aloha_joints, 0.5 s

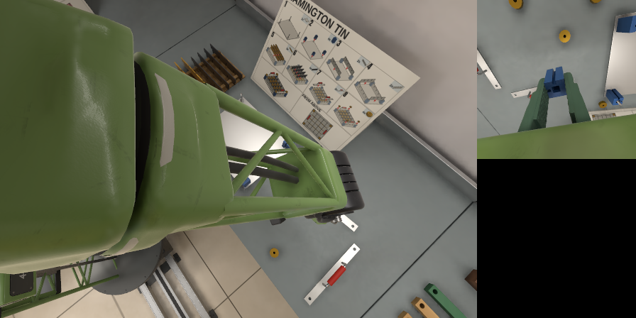R joints 9 48 96 0 36 -36, 904 -133 975, 0 -1 -100, -46 89 -1, 25. Torso joints 755. Base. Camera 778 -158 1556, 3 32 -95, 95 -32 -7
[0.155, 0.840, 1.672, -0.008, 0.624, -0.627, 0.24, 0.755, 0.000, 0.000, 0.000]

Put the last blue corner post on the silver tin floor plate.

[0.029, 0.834, 1.711, -0.006, 0.597, -0.478, 0.16, 0.755, 0.000, 0.000, 0.000]
